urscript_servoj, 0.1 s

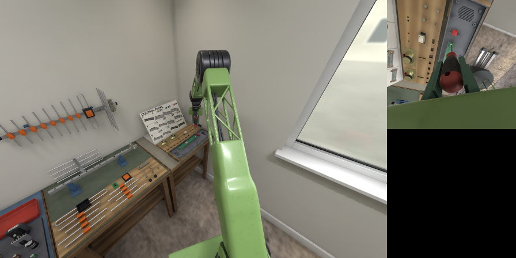R joints 8 43 86 0 50 17, 944 -119 169, 0 -1 -100, -42 -91 1, 32. Torso joints 615. Base. Camera 25 170 760, 79 -23 -56, -28 -96 0
servoj([0.1325, 0.7583, 1.5074, -0.0080, 0.8732, 0.3033])
rq_move(176)
set_torso([0.615])
set_base([0.000, 0.000, 0.0000])

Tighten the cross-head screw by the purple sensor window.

servoj([0.1329, 0.7567, 1.5098, -0.0063, 0.8711, -0.0384])
rq_move(254)
set_base([0.000, 0.000, 0.0001])
